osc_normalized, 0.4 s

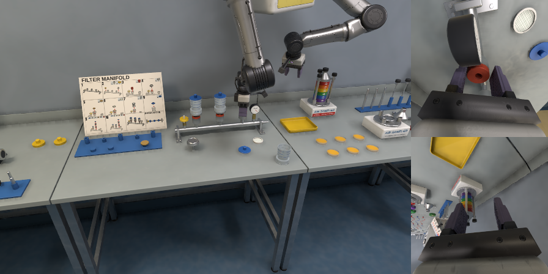R -10 -209 287, 9 -41 -91, 98 21 0, 53. L 107 25 115, 0 0 -100, -58 82 0, 46. Base. Camera -655 1032 732, 61 -59 -52, -70 -71 -1

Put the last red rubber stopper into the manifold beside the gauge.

[0.000, 0.000, 0.000, 0.000, 0.000, 0.000, -0.14, 0.007, 0.001, 0.017, -0.004, -0.003, 0.001, 0.97, 0.000, 0.000, 0.000]
